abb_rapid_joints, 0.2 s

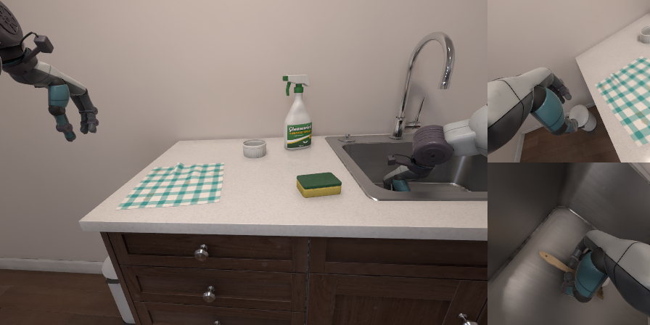R joints 97 99 -89 110 62 -56 69, 506 -660 744, -19 17 -97, 69 -68 -26, 5, tips 24 37 132, 27 71 134, 9 55 79. L joints 122 15 -57 44 73 -76 -14, 1029 85 1093, 1 0 -100, -78 62 0, 52, tips 22 -22 153, 30 -94 155, 6 -95 154. Torso joints 352. Camera 306 100 1210, 74 -55 -38, -62 -78 -7
T_ROB_R: MoveAbsJ [97.0,98.6,-89.0,110.3,62.0,-56.1,68.7], vmax, fine, tool0;
T_ROB_R: g_MoveTo 5.0;
T_ROB_R: Set_thumb [24.4,37.3,132.3];
T_ROB_R: Set_index [27.3,70.8,134.5];
T_ROB_R: Set_middle [8.6,54.7,79.0];
T_ROB_L: MoveAbsJ [121.6,15.4,-56.6,44.4,73.1,-75.5,-14.2], vmax, fine, tool0;
T_ROB_L: g_MoveTo 52.3;
T_ROB_L: Set_thumb [21.6,-21.6,153.0];
T_ROB_L: Set_index [29.7,-94.1,154.6];
T_ROB_L: Set_middle [5.9,-94.5,154.4];
Set_torso [352.4];

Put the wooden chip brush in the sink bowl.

T_ROB_R: MoveAbsJ [97.0,98.5,-89.0,110.0,62.7,-56.1,68.2], vmax, fine, tool0;
T_ROB_R: g_MoveTo 15.1;
T_ROB_R: Set_thumb [24.4,32.8,133.3];
T_ROB_R: Set_index [25.3,82.8,135.5];
T_ROB_R: Set_middle [8.6,54.7,86.0];
T_ROB_L: MoveAbsJ [121.6,15.3,-56.6,44.2,73.1,-75.5,-14.3], vmax, fine, tool0;
T_ROB_L: g_MoveTo 53.0;
T_ROB_L: Set_thumb [21.7,-21.4,153.0];
T_ROB_L: Set_index [29.7,-94.3,154.9];
